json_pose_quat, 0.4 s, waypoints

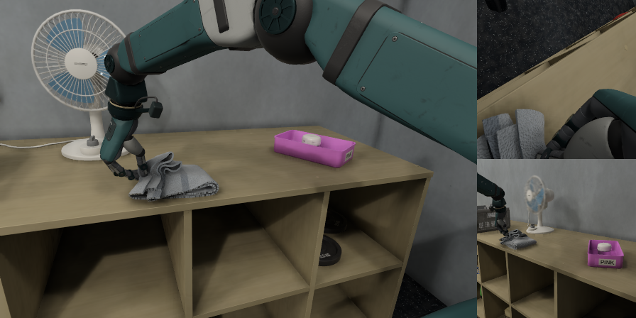R 672 315 730, 29 -49 -82, -5 85 -53, 0, tips 22 42 123, 16 58 125, 4 53 124. Camera 14 336 993, 88 -34 -34, -35 -94 4
{"arm": {"position": [0.672, 0.315, 0.730], "rotation": [0.137, -0.064, 0.951, -0.268], "gripper": 0.000, "thumb": [0.022, 0.042, 0.123], "index": [0.016, 0.058, 0.125], "middle": [0.004, 0.053, 0.124]}}

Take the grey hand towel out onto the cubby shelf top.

{"arm": {"position": [0.673, 0.329, 0.726], "rotation": [0.134, -0.051, 0.954, -0.264], "thumb": [0.019, 0.068, 0.110], "index": [0.020, 0.037, 0.116], "middle": [0.005, 0.046, 0.120]}}
